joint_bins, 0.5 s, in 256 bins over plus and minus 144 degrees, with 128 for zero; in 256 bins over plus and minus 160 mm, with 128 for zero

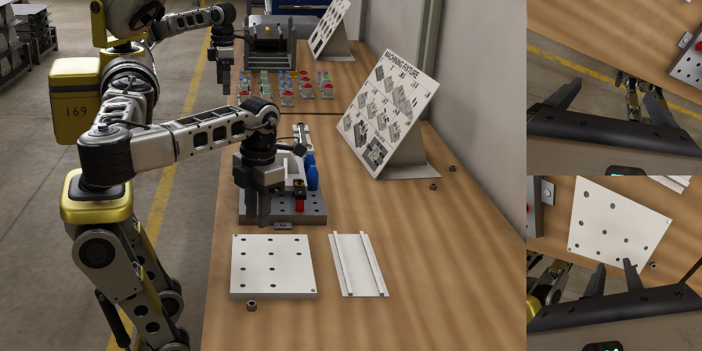R joints 83 101 -78 127 94 -93 4, 278 -408 122, 0 0 -100, 39 -92 0, 32. L joints 90 80 -71 126 101 -105 47, 322 322 181, 0 0 -100, 0 -100 0, 110. Torso joints 432. Base. Camera 58 -1453 690, 20 89 -41, 98 -21 2

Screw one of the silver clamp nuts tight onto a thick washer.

126 137 124 116 127 133 94 74 128 128 128 128 128 128 128 255 128 128 128 128
